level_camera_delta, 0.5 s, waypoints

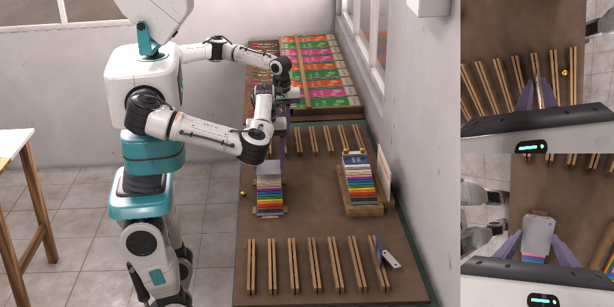R 60 951 1738, 0 100 0, 100 0 -4, 79. L 131 955 2002, 0 100 0, -100 0 4, 22. Base. Camera 1039, -3 46 89, 100 7 0

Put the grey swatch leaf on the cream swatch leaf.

R500512500500500500490 L501499501500501501500 B500500500
